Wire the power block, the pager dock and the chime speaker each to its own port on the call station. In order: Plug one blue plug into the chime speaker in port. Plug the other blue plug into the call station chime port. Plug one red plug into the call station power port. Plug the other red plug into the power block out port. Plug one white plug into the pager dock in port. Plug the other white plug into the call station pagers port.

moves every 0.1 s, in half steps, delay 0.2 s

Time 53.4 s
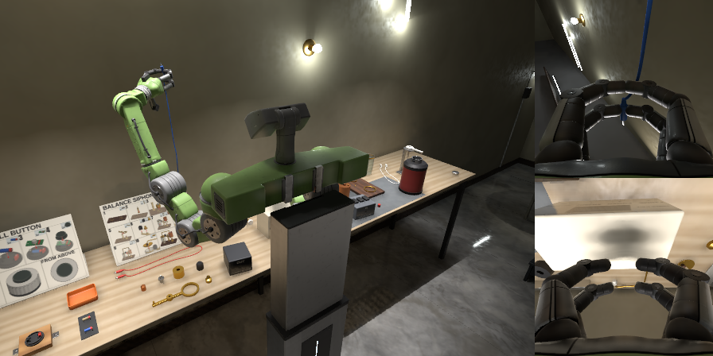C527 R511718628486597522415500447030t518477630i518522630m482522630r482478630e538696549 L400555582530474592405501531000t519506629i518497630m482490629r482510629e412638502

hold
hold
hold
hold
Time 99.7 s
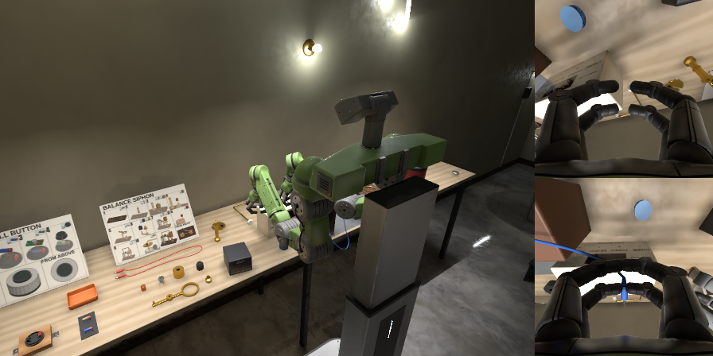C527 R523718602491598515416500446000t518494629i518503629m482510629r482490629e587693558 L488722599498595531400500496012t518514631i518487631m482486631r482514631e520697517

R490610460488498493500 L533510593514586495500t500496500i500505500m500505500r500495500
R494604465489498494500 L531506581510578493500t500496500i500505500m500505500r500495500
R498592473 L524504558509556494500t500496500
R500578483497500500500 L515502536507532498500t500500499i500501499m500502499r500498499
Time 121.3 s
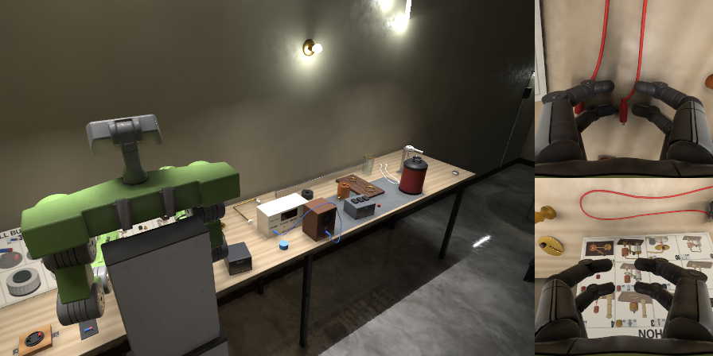C527 R382719582486597521415500448027t519479630i518521631m482522630r482479630e426700514 L337772534512599510568499427023t518520631i518480631m482481630r482519630e353701455

Rt500486513i500517516m500518516r500482516 L500502497t500497500i500505500m500505500r500495500
Rt500489513i500511513m500512513r500488513 Li500505500m500505500r500495500
Ri500506507r500494507 Lt500497500i500505500m500504500r500495500
Rt500498503i500501502 Lt500497500i500505500m500499501r500501501
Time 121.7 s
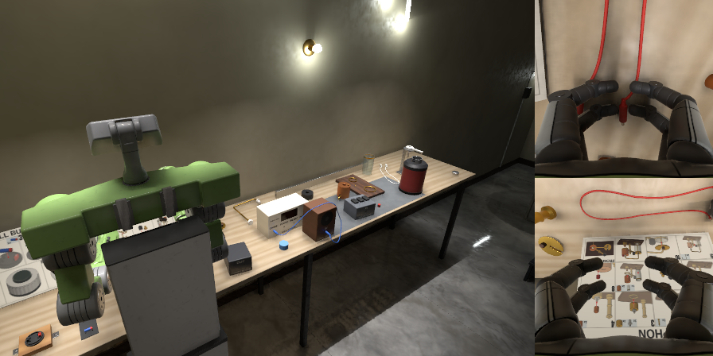C527 R382719582486597521415500448059t519464638i518538640m482539640r482462639e426700514 L337772534512599510568499427012t518514631i518486631m482486630r482514630e354701455

Rt500499501 Lt500496500i500505500m500499500r500501500
Lt500496500i500505500
Rt500499500 Lt500496500
Lt500496500
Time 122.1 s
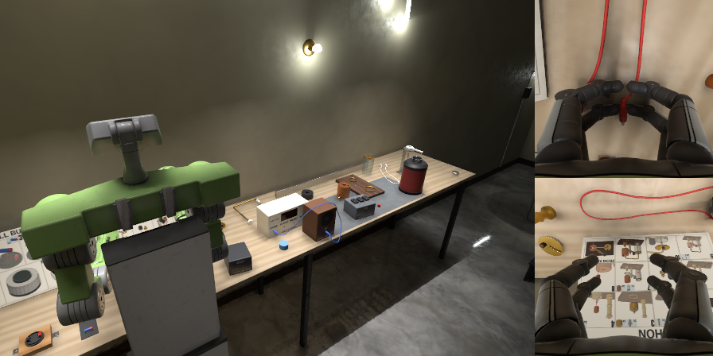C527 R382719582486597521415500448071t519457646i518544647m482544646r482456646e426700514 L337772534511599510568499427002t518510631i518492631m482487630r482512630e353701455

Lt500499499i500503498m500502500r500498500
R495502494498496499500 L501496498t500496496i500510494m500509496r500491496
R486506485497486498500 L500488497t500491492i500517488m500516491r500484491
R471514473495472496500e493488492 L501472498t500488490i500520484m500519487r500481487e500498500
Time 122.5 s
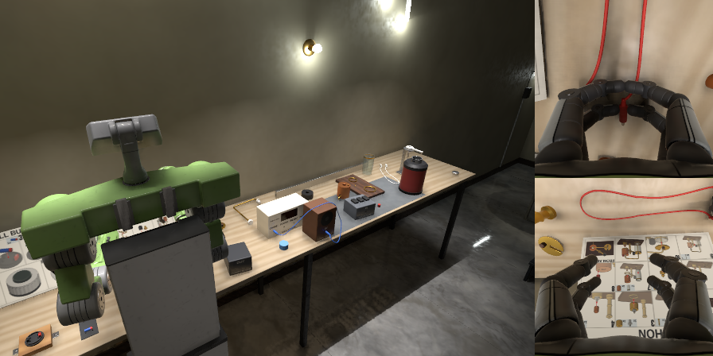C527 R382719582486597521415500447072t519456646i518544647m482544646r482456646e426700514 L337772534512599510568499427000t518507631i518494631m482487630r482512630e353701455

R451524458492456494500 L501454498i500519486m500518488
R439530449490444490500 L497436498502506501500t501489492r500482488
R433534442490438487500 L486424492498516503500
R430534440491438486500 L469420484495536506500t500489492
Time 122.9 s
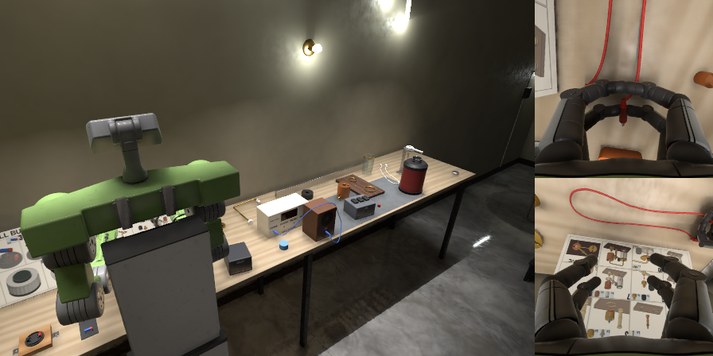C527 R374723575486598513431500428072t519456646i518544647m482544646r482456646e424698512 L337765534511599510568500427000t518506629i518496629m482489629r482510629e354700454

R427534440494438485500 L450426477492558511500e486482519
R426534442494436485500 L436432469491574516500e484492518
R427534440496436485500 L426434462493584520500
R429532438499438484500 L423434456496588522500
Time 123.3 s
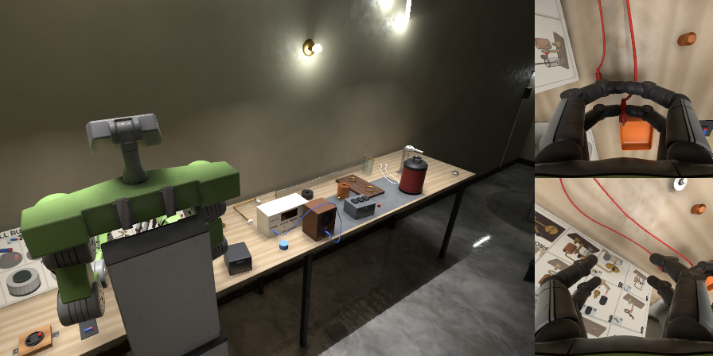C527 R359731563494600502470500405072t519456646i518544647m482544646r482456646e416695512 L329749530507600504542501409000t518506629i518496629m482489629r482510629e352695455

R428534436501438486500 L422436454498590523500
R430534437502438484500 L424438455500590523500
R435536441504440485500 L423438456504590521500
R446540449506448489500 L423438459508586519500
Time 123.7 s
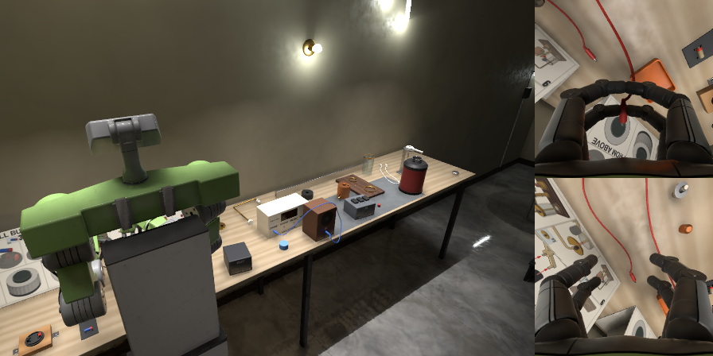C527 R344739550507600501516500401072t519456646i518544647m482544646r482456646e405692510 L312736522493600503479501402000t518506629i518496629m482489629r482510629e350695454

R462546464505464494500 L427440460510582517500
R480544480502480497500 L444448465509570514500
R494534491502492501500 L462462474507550510500
R501520498 L480478487505528506500
